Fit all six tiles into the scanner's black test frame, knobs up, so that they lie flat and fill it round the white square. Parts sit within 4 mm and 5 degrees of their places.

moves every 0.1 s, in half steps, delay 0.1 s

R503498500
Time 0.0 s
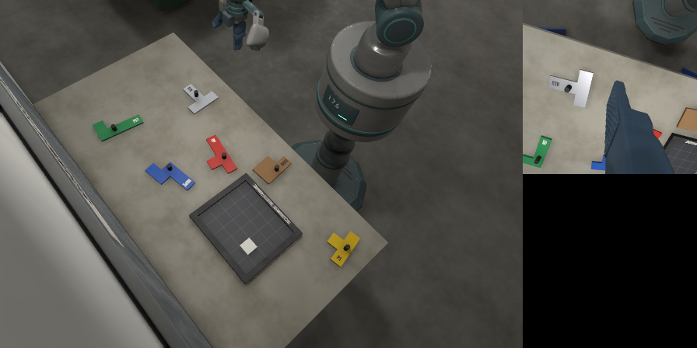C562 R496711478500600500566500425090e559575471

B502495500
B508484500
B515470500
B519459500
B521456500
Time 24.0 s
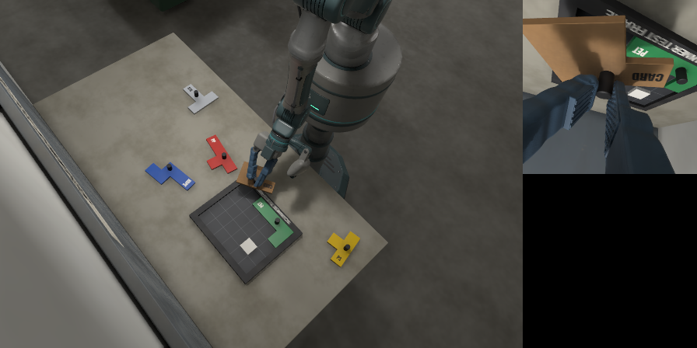C562 R513747370462577449576496436014e541603407

R474506475501538501500
R475508477499538502500
R475514480499536502500
R476520481500534500500
R483534484500526500500
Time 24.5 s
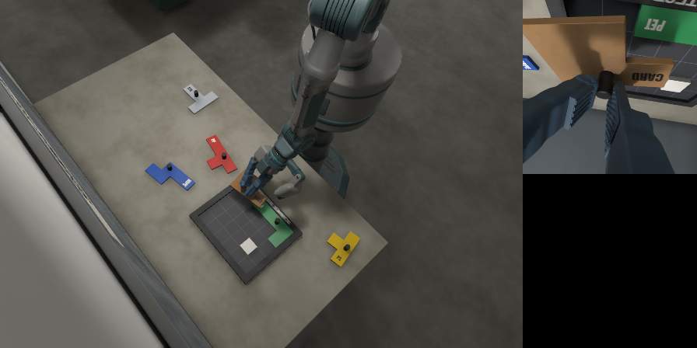C562 R506750363446577466549496413014e548607399

R489544491500518500500
R494542498499510502500
R497532501
R501518504
hold
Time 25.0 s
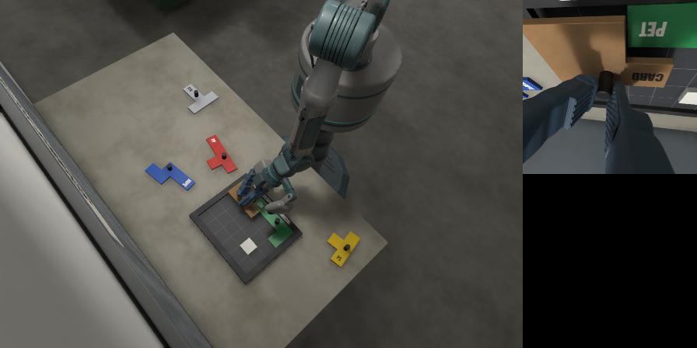C562 R504761360441577474536496407014e549618392

hold
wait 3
R499496504
hold
R499496502
hold
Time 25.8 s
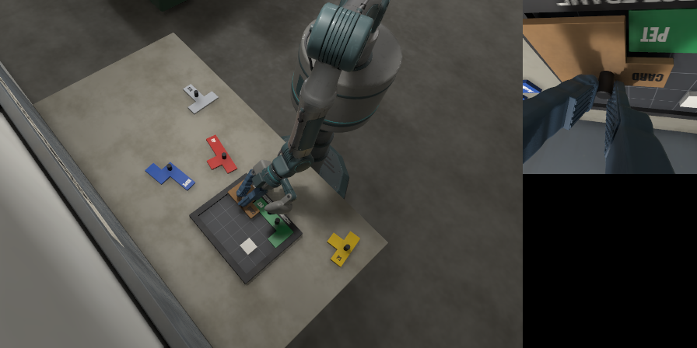C562 R503762360442577474536496407014e548619392

hold
R499500502
R499504502499500497500
R499508502
R499508502
R501506503
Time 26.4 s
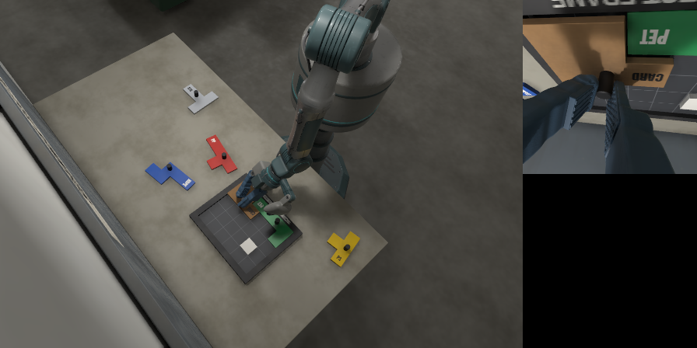C562 R503763360442577474536495407014e548620392

R501506503
R500504506
R499502508
R502500507
R500502506
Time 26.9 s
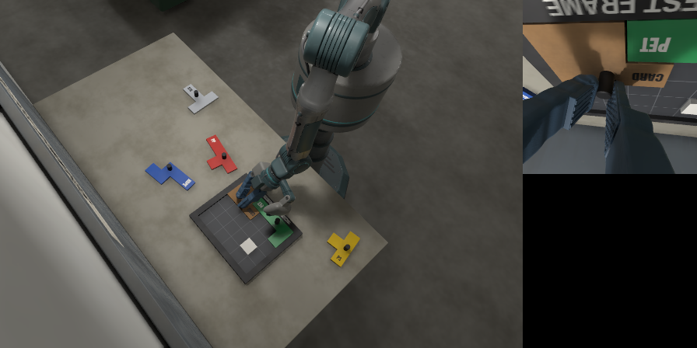C562 R503765360442577473536495407014e547621391

hold
hold
R501500504500500500512
hold
hold
hold
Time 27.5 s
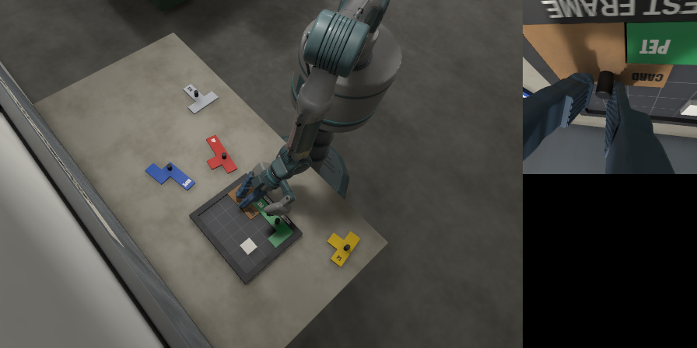C562 R503765360442577474536495407026e547622391

hold
hold
R501478504
R501456504500500500514
R497440516500498500500
R488436534500496500500
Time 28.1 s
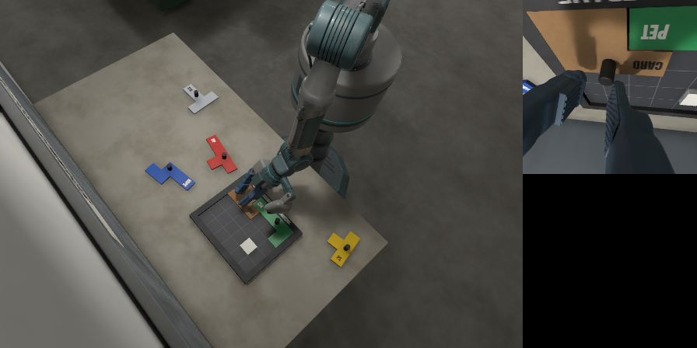C562 R503761360442577474536495407026e548618393

R478446564500494500500
R468462589500492500500
R464476602500492500500
R463482606502490501500
R463486606502490501500
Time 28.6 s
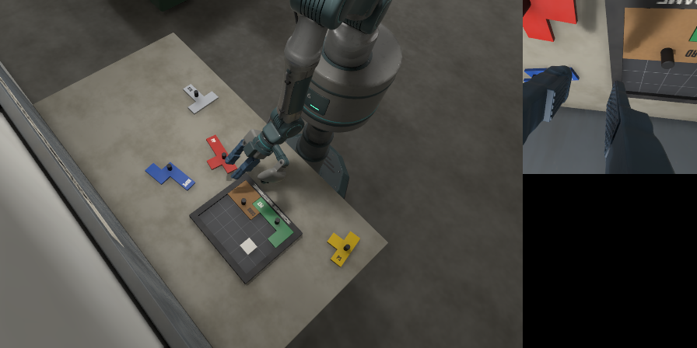C562 R496749381444577470542495410040e539605406

R464490607500492500500
R464494605500492500500
R465496605502490501500
R465496605502490501500
R464496605500490500500
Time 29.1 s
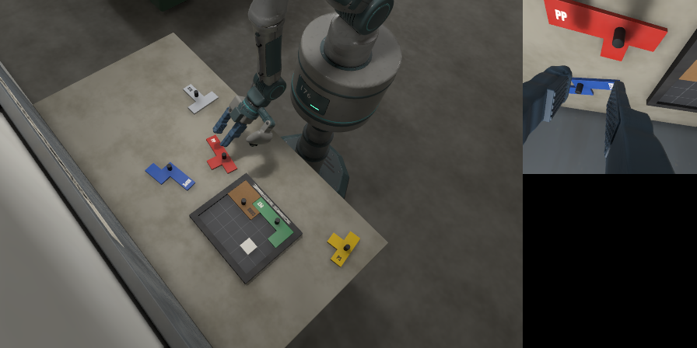C562 R487747406447578466550496414040e520603428

R465500607500492500500
R466502605502492501500
R465504603502490501500
R465506603500490500500
R467510603500492500500
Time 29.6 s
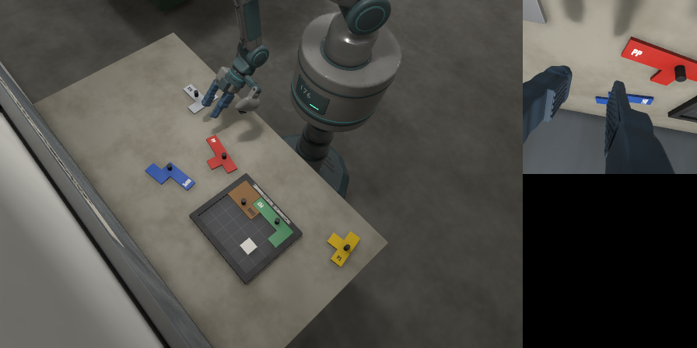C562 R477748435450578461558497419040e506603459

R466512601502492501500
R469514598502490501500
R469516594502492501500
R473516583500494500500
R478514568500494500500
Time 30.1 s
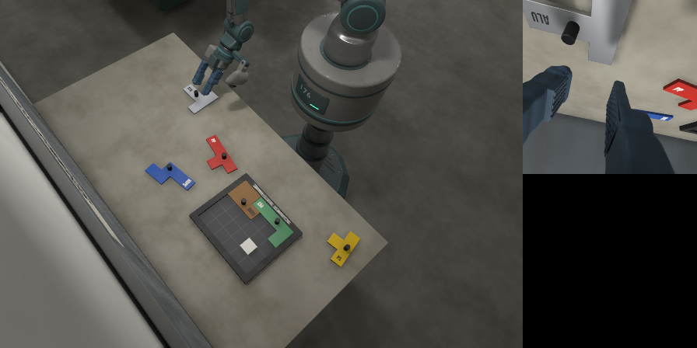C562 R466752464454577457566497425040e502607489

R484510554502496501500
R489506541502496501500
R496502520
R500500506
hold
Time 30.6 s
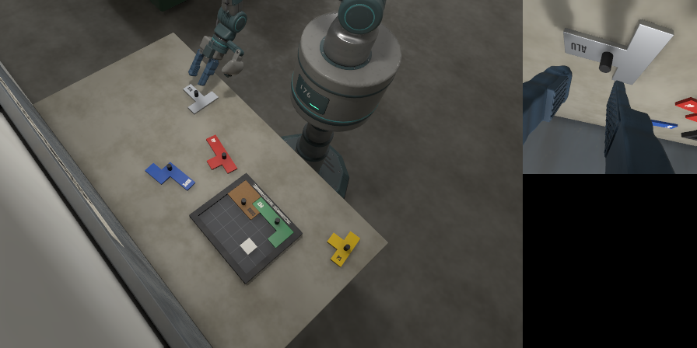C562 R463755475455577455569497428040e503611501

hold
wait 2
R504496498
hold
R503496497
hold
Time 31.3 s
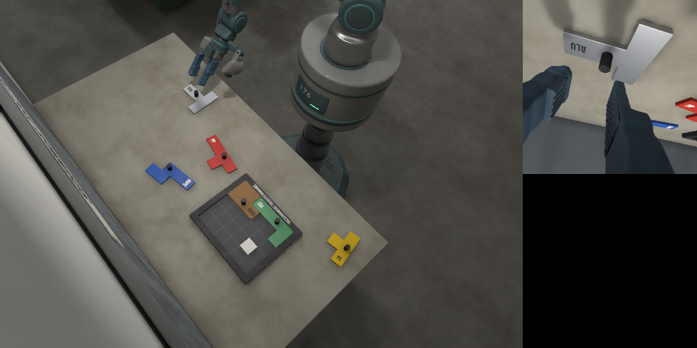C562 R463755475455577455569498427040e503611501

hold
hold
R500510497
R495524493
R491530489
R491528489
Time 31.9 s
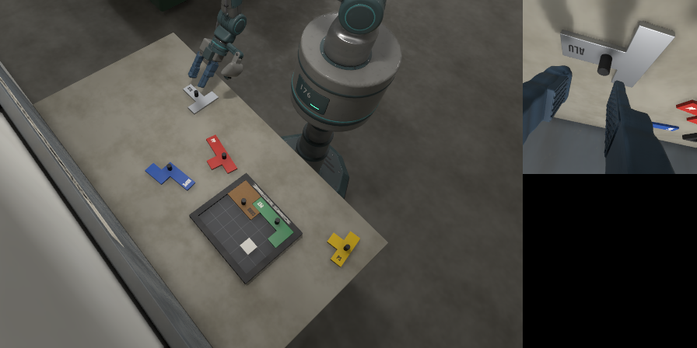C562 R462758474455577455569497427040e501614500

R491526489
R490522491
R492518490501502499500
R494514492
R497510495
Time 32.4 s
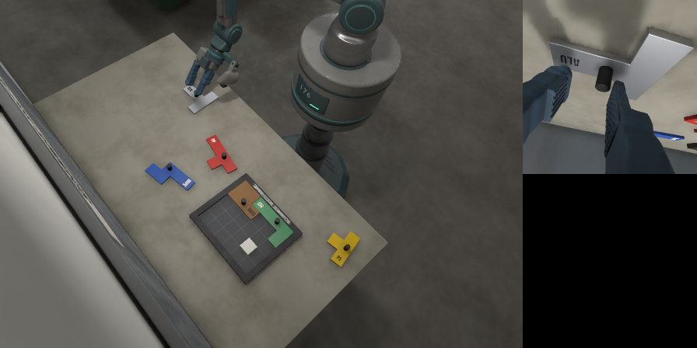C562 R459765472455577455569497427040e497621498

R497508497
R499504499
hold
hold
R503496500500500503460
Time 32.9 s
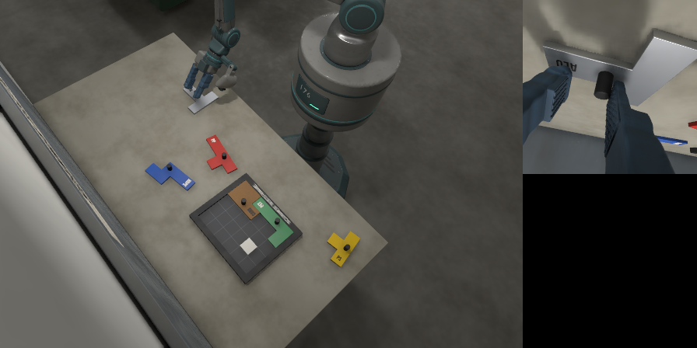C562 R458767470456578456568497427040e496623497

hold
R503498500500500500500
hold
hold
R503496500
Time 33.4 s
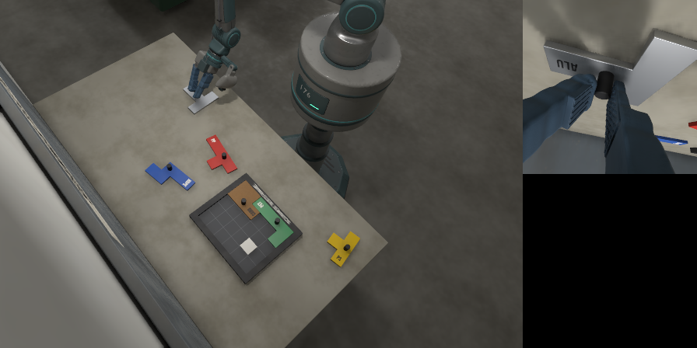C562 R458767470455578456568498427015e496623497

R503494500
R503486500
R503476500
R503462500
R503452500
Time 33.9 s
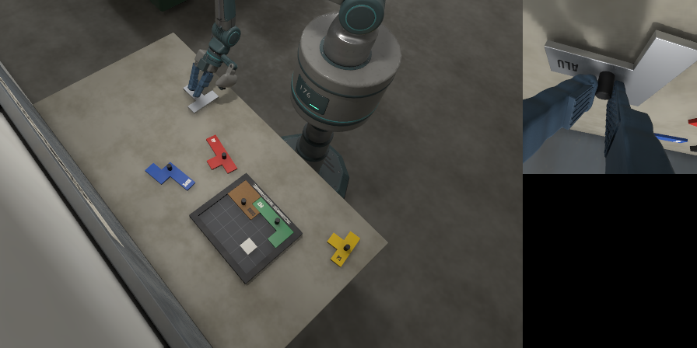C562 R458766470455578456568498427015e497621497

R503450500
R503456500
R503472500
hold
hold
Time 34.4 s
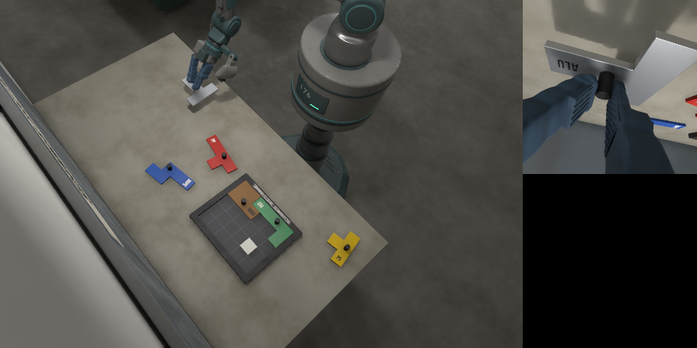C562 R458755470455578456568498427015e501611496

hold
R509490481
R517486459
R526482440
R528482429
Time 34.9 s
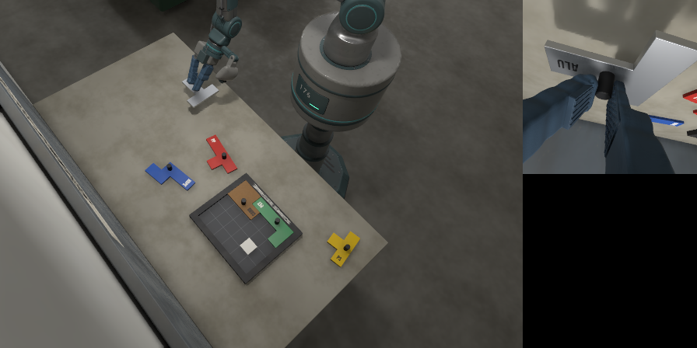C562 R459754466455578456568498427015e502610492

R533480417
R537478407
R541480400
R539482398
R539486398497502500500
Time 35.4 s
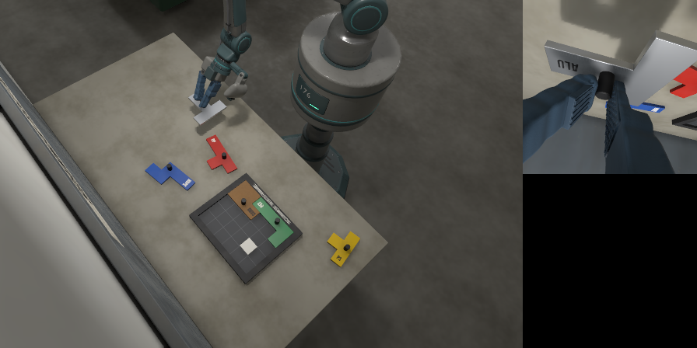C562 R467749443455578456568498427015e503605472

R541488400
R541488401
R539490399500500500500
R539494399
R540496398
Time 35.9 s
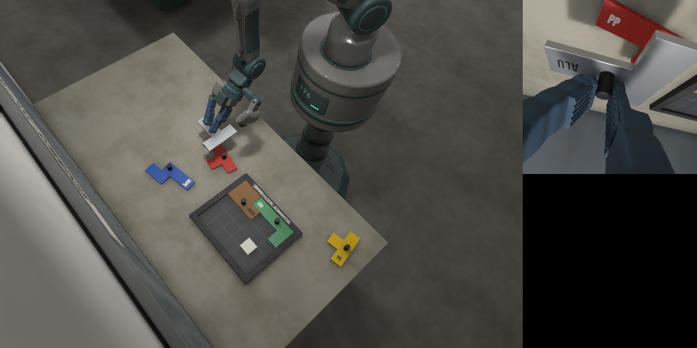C562 R477747416454578456567497425015e511602446

R540496400
R540498400
R540500400
R539500399
R539500399500500500500
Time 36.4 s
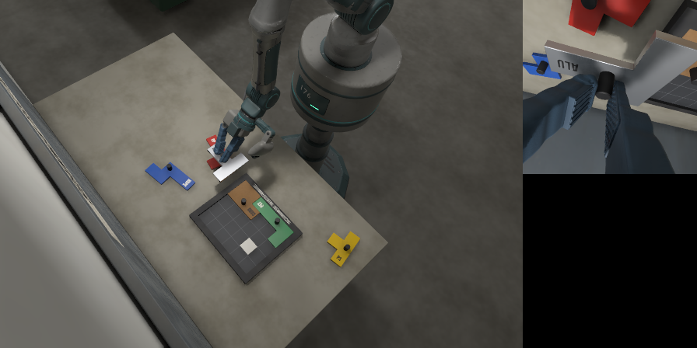C562 R488747388454578457567497425015e524603422

R539502399
R537506401497502500500
R538510403
R536516407
R533522416
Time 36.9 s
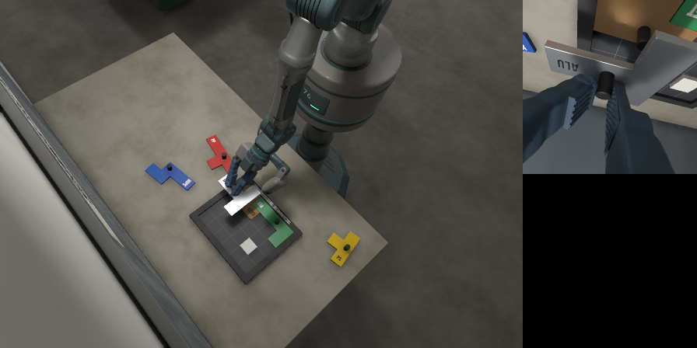C562 R498749361453577457565497424015e539607405

R525530435
R517538460
R508538484
R503532497
R500516503
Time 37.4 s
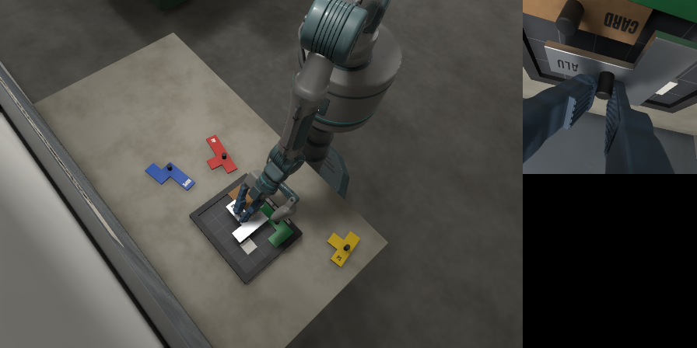C562 R503759345454577457565497424015e545617395

hold
hold
R500496503
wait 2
R499496504
hold
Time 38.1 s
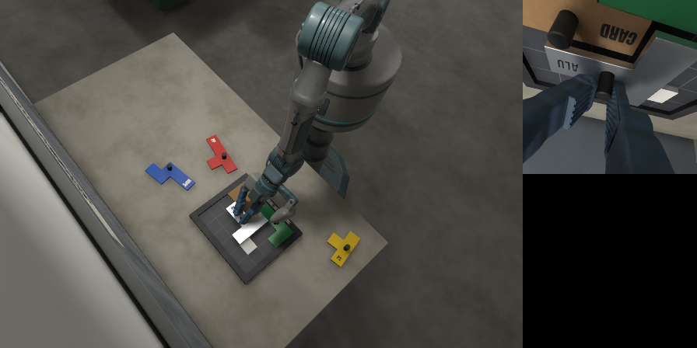C562 R503762345454577456566497425015e544620393

R499496504
hold
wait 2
R500500503500502500500
R499504502
R499506502
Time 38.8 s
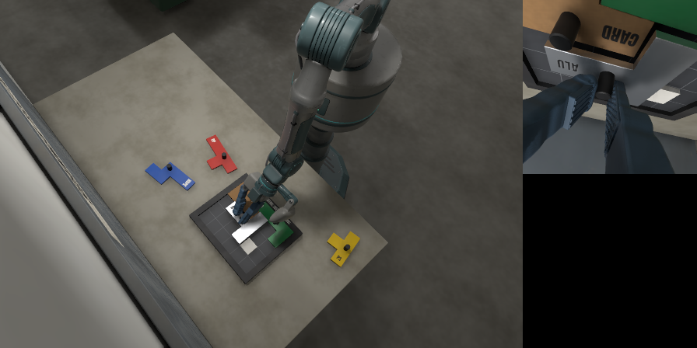C562 R503762345453577457565497424015e544620393

R500506503
R500506503
R500506503
R502502504500498500500
R503498505
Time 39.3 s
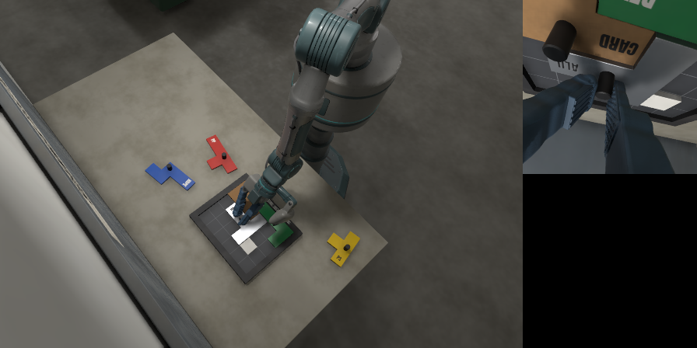C562 R503765345453577457565497424015e543622392

R503498505
R500500503
hold
R500498503
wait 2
R500498503500500500511
hold
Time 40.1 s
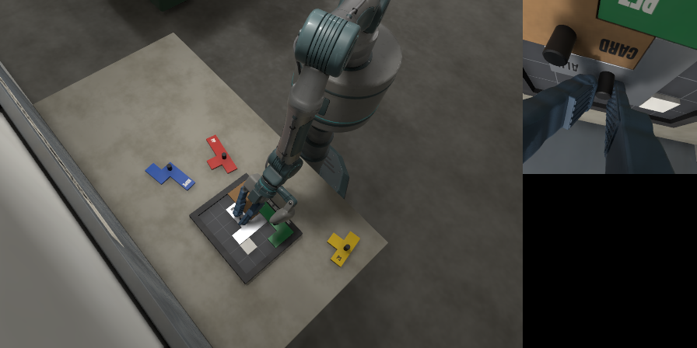C562 R503765345454577457566497425015e543623392

hold
R500498503
hold
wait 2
R502476501
R503454500500500500515
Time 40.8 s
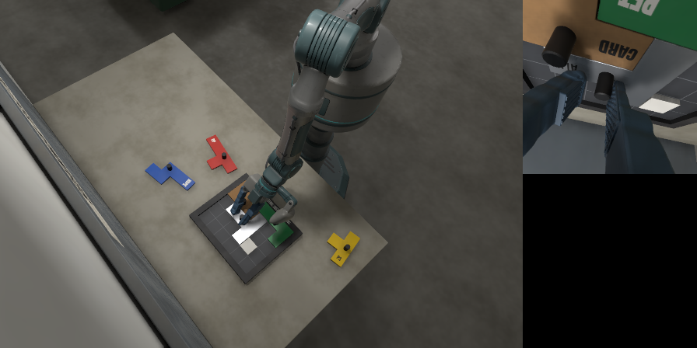C562 R503766345454577457566497425026e543623392

R494438508500496500500
R481434520500490500500
R455442538500480500500
R435458555500470500500
R423474567500464497500
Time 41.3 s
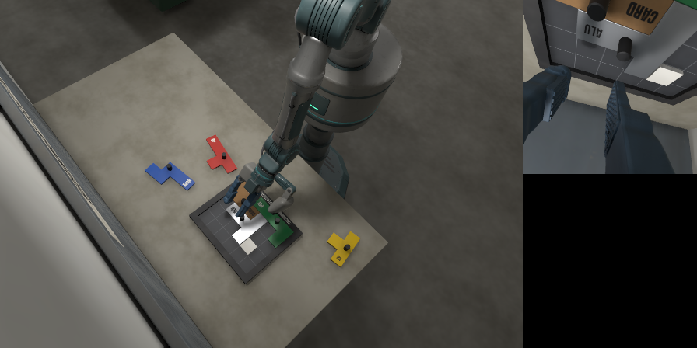C562 R499751349457577453571498430041e541610401

R422482569499462499500
R423488570500462500500
R425494570500460500500
R425498571500460500500
R426500571500462500500
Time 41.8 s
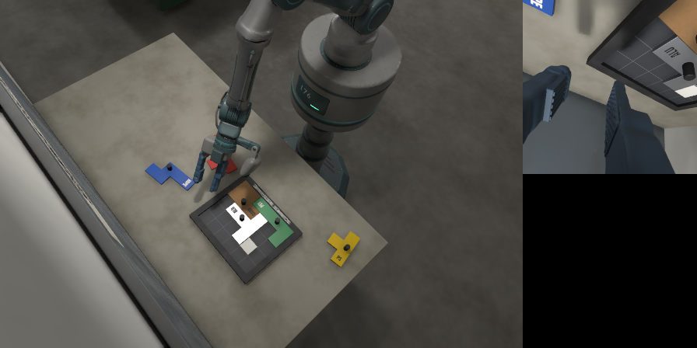C562 R478747367476577441591497459041e518608424

R426504570500462500500
R428510569500462500500
R430516566500462500500
R434518564502464500500
R443520558502470502500
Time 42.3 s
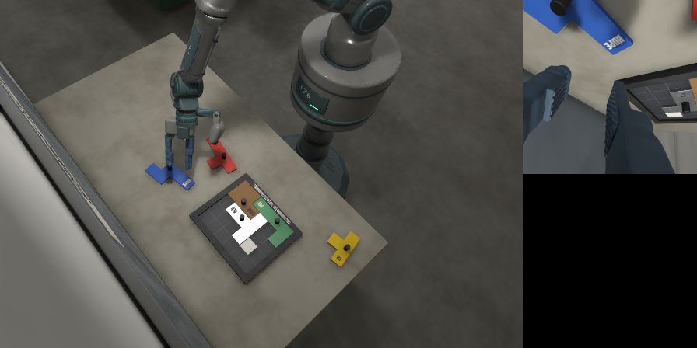C562 R457750386498577436600497493041e502617444

R454518548500476502500
R467514535500482502500
R476510527502486500500
R489506513
hold
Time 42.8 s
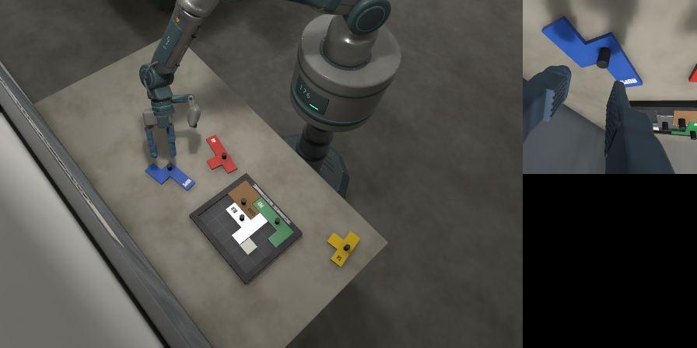C562 R444754398512578438599497515041e494629452

R504498501500500502500
R504496501
hold
hold
hold
R504496497
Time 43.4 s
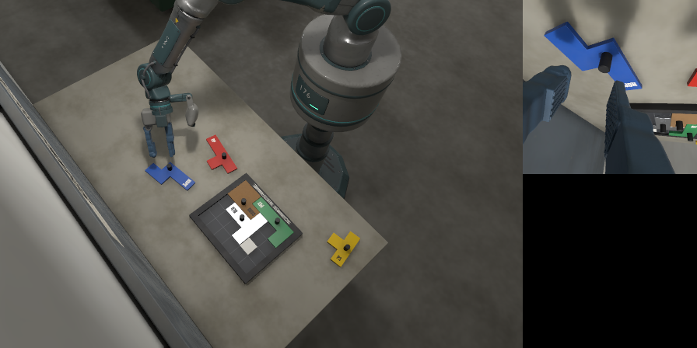C562 R444755398512578438599498516041e493630453

hold
R504496497
R504498499
hold
hold
R503510496
